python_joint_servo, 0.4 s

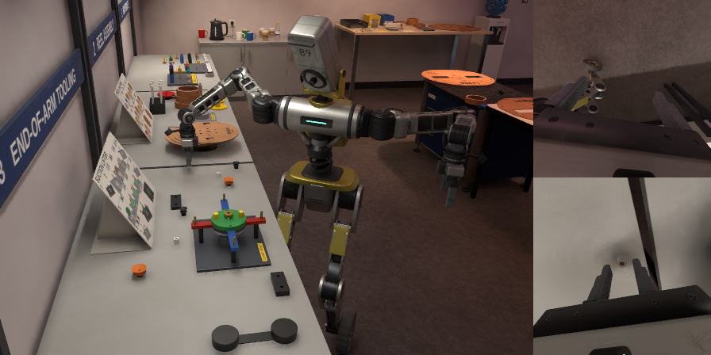R joints 77 145 -109 108 -87 62 24, 6 -585 44, 0 1 -100, -90 -44 0, 36. L joints 87 121 -77 128 -82 98 -74, 199 470 187, 0 0 -100, 99 15 0, 110. Torso joints 389. Base. Camera 1658 371 877, -85 -30 -43, -35 94 2
right.servo_j([1.340, 2.525, -1.904, 1.880, -1.516, 1.073, 0.421])
right.gripper.move(0.036)
left.servo_j([1.524, 2.114, -1.339, 2.233, -1.434, 1.705, -1.294])
left.gripper.move(0.110)
torso.move(0.389)
base.move(0.000, 0.000, 0.000)

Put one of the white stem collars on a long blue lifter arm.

right.servo_j([1.270, 2.451, -1.997, 1.851, -1.486, 0.920, 0.432])
left.servo_j([1.525, 2.113, -1.338, 2.232, -1.433, 1.706, -1.294])
